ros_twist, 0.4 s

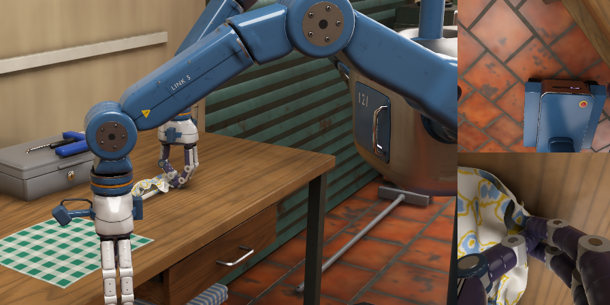R 473 -371 17, 0 0 -100, -84 55 0, 0, tips 0 -4 145, 12 2 146, -12 0 146. L 659 225 70, 0 0 -100, 0 -100 0, 126, tips 0 75 145, 12 -74 147, -12 -74 147. Camera 717 1200 567, -21 -93 -29, -98 22 1

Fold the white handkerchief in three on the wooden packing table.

right_twist: {linear: {x: 0.001, y: -0.001, z: 0.028}, angular: {x: 0.00, y: 0.00, z: 0.00}}
right_gripper: {position: 0.000}
right_thumb: {thumb_x: 0.000, thumb_y: 0.000, thumb_z: 0.000}
right_index: {index_x: 0.000, index_y: 0.000, index_z: 0.000}
right_middle: {middle_x: 0.000, middle_y: 0.000, middle_z: 0.000}
left_twist: {linear: {x: 0.000, y: 0.000, z: 0.000}, angular: {x: 0.00, y: 0.00, z: 0.00}}
left_gripper: {position: 0.126}
left_thumb: {thumb_x: 0.000, thumb_y: 0.000, thumb_z: 0.000}
left_index: {index_x: 0.000, index_y: 0.000, index_z: 0.000}
left_middle: {middle_x: 0.000, middle_y: 0.000, middle_z: 0.000}
